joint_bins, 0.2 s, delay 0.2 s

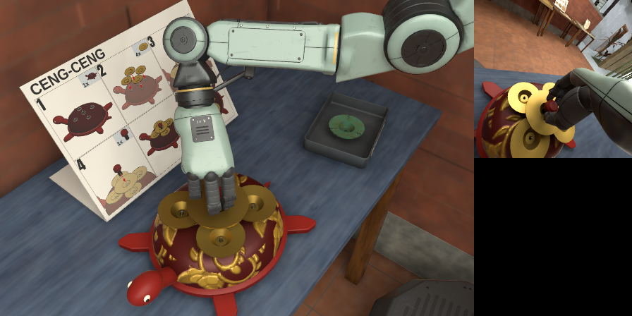R joints -24 49 39 36 -100 -106, 600 348 128, 0 0 -100, -67 74 0, 24, tips 19 33 148, 32 76 150, 8 76 149, -14 48 76. Torso joints 747. Camera 298 768 741, 37 -60 -71, -85 -53 0

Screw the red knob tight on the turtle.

130 110 161 129 138 167 20 128 128 128 128 128 128 128 128 128 128 128 127 128
